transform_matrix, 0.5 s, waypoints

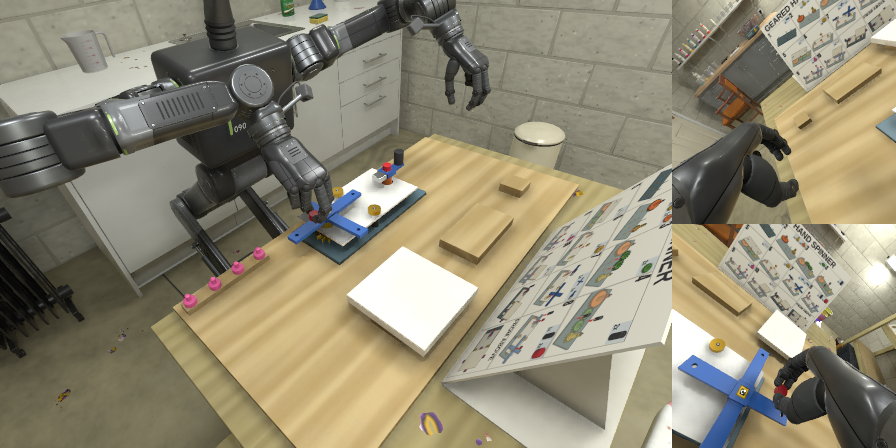R 469 -140 121, 0 -1 -100, 100 0 0, 9, tips 16 36 123, 24 58 125, 6 62 125, -11 42 56, -22 42 51. L 487 337 165, 0 0 -100, -100 0 0, 35, tips 15 -22 125, 24 -72 125, 6 -72 125, -10 -40 66, -22 -40 59. Base. Camera 879 -467 519, -57 52 -64, 72 69 -8
right matrix: 0.002 1.000 0.002 0.469 1.000 -0.002 -0.006 -0.140 -0.006 0.002 -1.000 0.121; gripper: 0.009; thumb: 0.016 0.036 0.123; index: 0.024 0.058 0.125; middle: 0.006 0.062 0.125; ring: -0.011 0.042 0.056; little: -0.022 0.042 0.051
left matrix: -0.002 -1.000 -0.001 0.487 -1.000 0.002 -0.002 0.337 0.002 0.001 -1.000 0.165; gripper: 0.035; thumb: 0.015 -0.022 0.125; index: 0.024 -0.072 0.125; middle: 0.006 -0.072 0.125; ring: -0.010 -0.040 0.066; little: -0.022 -0.040 0.059
base: 0.000 0.000 0.000

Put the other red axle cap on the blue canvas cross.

right matrix: 0.001 1.000 0.000 0.451 1.000 -0.001 -0.004 -0.090 -0.004 0.000 -1.000 0.115; gripper: 0.000; thumb: 0.017 0.053 0.117; index: 0.022 0.050 0.122; middle: 0.006 0.050 0.119; ring: -0.011 0.043 0.056; little: -0.021 0.042 0.051
left matrix: -0.002 -1.000 -0.001 0.487 -1.000 0.002 -0.003 0.338 0.003 0.001 -1.000 0.165; thumb: 0.015 -0.021 0.124; index: 0.023 -0.071 0.125; little: -0.021 -0.040 0.059
